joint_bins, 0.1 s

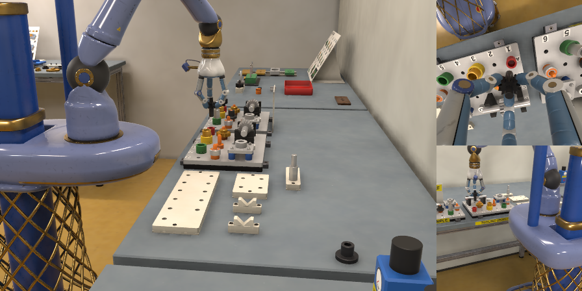R joints -11 25 43 112 -22 51 21, 342 299 120, 0 -1 -100, 71 71 0, 25, tips 0 -20 146, 18 10 146, -18 10 145. Torso joints 532. Base. Camera 578 -1182 446, -14 94 -30, 99 14 -1

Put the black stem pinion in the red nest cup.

126 130 126 129 126 126 130 18 128 128 128 128 128 128 128 128 128 128 128 128 128
